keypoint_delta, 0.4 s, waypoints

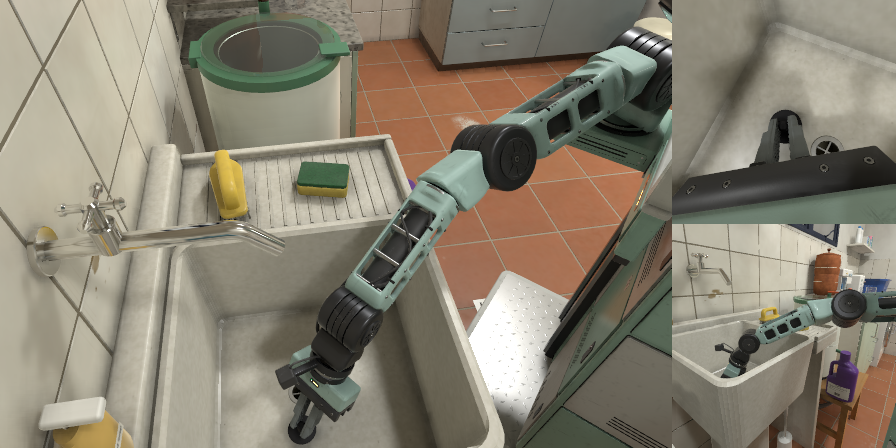R -60 784 267, -35 85 -39, -74 0 67, 13. Camera 810, 0 74 67, 100 1 0

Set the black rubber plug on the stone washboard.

R501495500495500503502500497
